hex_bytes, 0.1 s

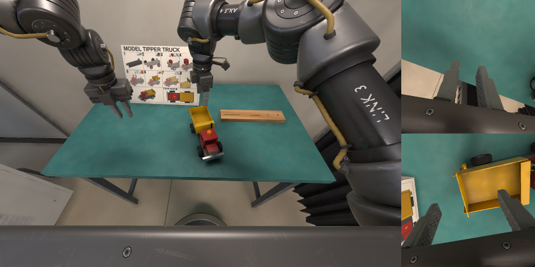R 7 357 483, 0 100 1, 28 0 -96, 80. L -269 332 348, 0 100 0, 99 0 17, 24. Base. Head 0 52. Camera 533, 0 79 62, 100 0 0

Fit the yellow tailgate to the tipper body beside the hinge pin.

8C58967C6800800800454800800800800800800C7F800800800800800
